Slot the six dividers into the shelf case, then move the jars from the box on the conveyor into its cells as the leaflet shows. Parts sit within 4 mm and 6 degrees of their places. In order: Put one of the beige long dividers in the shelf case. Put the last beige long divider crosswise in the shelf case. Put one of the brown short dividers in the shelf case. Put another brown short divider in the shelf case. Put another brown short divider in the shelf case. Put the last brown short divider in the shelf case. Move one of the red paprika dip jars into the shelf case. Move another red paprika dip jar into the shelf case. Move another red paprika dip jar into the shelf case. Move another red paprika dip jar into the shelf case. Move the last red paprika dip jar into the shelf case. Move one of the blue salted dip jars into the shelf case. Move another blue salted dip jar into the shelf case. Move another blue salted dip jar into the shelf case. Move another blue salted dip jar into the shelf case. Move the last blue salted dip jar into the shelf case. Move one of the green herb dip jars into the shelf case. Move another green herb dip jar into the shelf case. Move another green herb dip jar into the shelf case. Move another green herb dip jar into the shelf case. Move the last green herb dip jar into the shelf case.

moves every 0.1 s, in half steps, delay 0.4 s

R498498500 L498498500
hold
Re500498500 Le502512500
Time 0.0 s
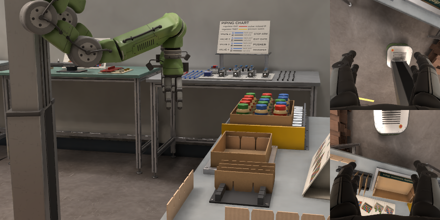C511 R506575673500600500497500600126t518426647i518574647m482574647r482426647e437529645 L503575761500600500503500400126t518574647i518426647m482426647r482574647e432536742

R498500498
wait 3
B501500500
B507500499
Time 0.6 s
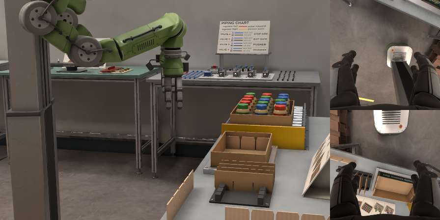C511 R506575673500600500497500600126t518426647i518574647m482574647r482426647e437529645 L503575761500600500503500400126t518574647i518426647m482426647r482574647e433538743

B516500497
B525500495
B533500494
B540501492
B546501491
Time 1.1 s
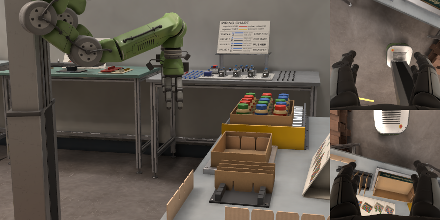C511 R507575673500600500497500600126t518426647i518574647m482574647r482426647e438529645 L503575761500600500503500400126t518574647i518426647m482426647r482574647e434537743

B551500491
B554500490
B555500489
B555500489
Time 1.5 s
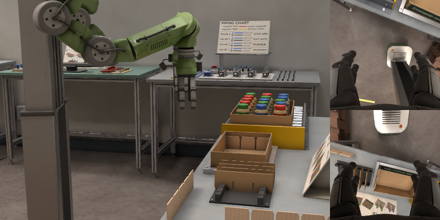C511 R520575672500600500499500600126t518426647i518574647m482574647r482426647e451529645 L518575759500600500501500400126t518574647i518426647m482426647r482574647e449538743

L498500498 B554500490
B551501491
B547501492
B541500492
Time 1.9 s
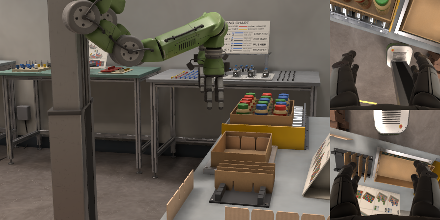C511 R543575669500600500502500600126t518426647i518574647m482574647r482426647e472529644 L544575757500600500498500400126t518574647i518426647m482426647r482574647e473537742

B533500494
B525500495
B517500497
hold
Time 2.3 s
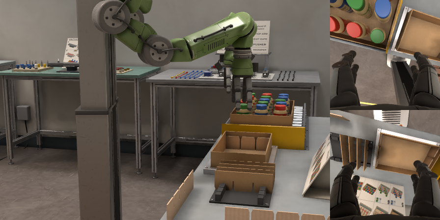C511 R563575666500600500504500600126t518426647i518574647m482574647r482426647e493529643 L567575754500600500496500400126t518574647i518426647m482426647r482574647e497538741

hold
hold
hold
hold
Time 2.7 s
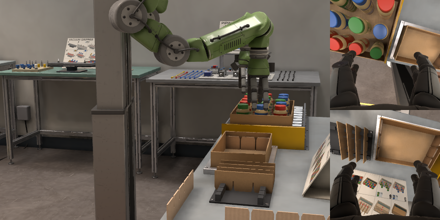C511 R577575664499600500506500600126t518426647i518574647m482574647r482426647e504529642 L582575751499600500494500400126t518574647i518426647m482426647r482574647e509538740

hold
hold
hold
hold
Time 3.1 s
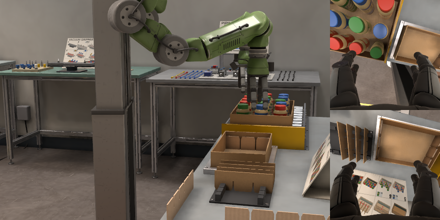C511 R576575664500600500506500600126t518426647i518574647m482574647r482426647e504529642 L581575752500600500494500400126t518574647i518426647m482426647r482574647e509538740

hold
R508502484t500504500i500496500m500496500r500504500 L498502502500494500500t500495500i500505500m500505500r500495500
R526508464t500510500i500490500m500490500r500510500 L502508502500484500500t500490500i500510500m500510500r500490500
R537514442500496500500t500512500i500489500m500489500r500511500 L508508504500474500500t500488500i500512500m500512500r500488500e506502500
